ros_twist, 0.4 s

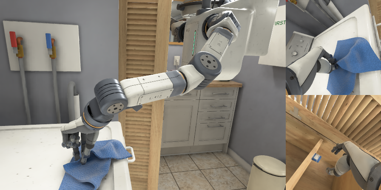R 399 -345 1170, 99 -3 -12, 3 100 -1, 59, tips 15 10 124, 24 84 126, 6 83 125, -10 40 66, -22 39 59. L 544 353 962, 15 8 -99, -57 82 -3, 0, tips 15 -38 126, 24 -51 126, 7 -53 127, -10 -42 56, -22 -42 51. Camera 471 789 1256, -19 -95 -26, -98 19 4

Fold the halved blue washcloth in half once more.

right_twist: {linear: {x: 0.000, y: 0.000, z: 0.000}, angular: {x: 0.00, y: 0.00, z: 0.00}}
right_gripper: {position: 0.059}
right_thumb: {thumb_x: 0.000, thumb_y: 0.000, thumb_z: 0.000}
right_index: {index_x: 0.000, index_y: 0.000, index_z: 0.000}
right_middle: {middle_x: 0.000, middle_y: 0.000, middle_z: 0.000}
right_ring: {ring_x: 0.000, ring_y: 0.000, ring_z: 0.000}
right_little: {little_x: 0.000, little_y: 0.000, little_z: 0.000}
left_twist: {linear: {x: -0.008, y: 0.005, z: 0.026}, angular: {x: -0.01, y: -0.02, z: 0.09}}
left_gripper: {position: 0.000}
left_thumb: {thumb_x: 0.000, thumb_y: 0.000, thumb_z: 0.000}
left_index: {index_x: 0.000, index_y: 0.000, index_z: 0.000}
left_middle: {middle_x: 0.000, middle_y: 0.000, middle_z: 0.000}
left_ring: {ring_x: -0.002, ring_y: -0.004, ring_z: -0.004}
left_little: {little_x: 0.000, little_y: 0.000, little_z: 0.000}
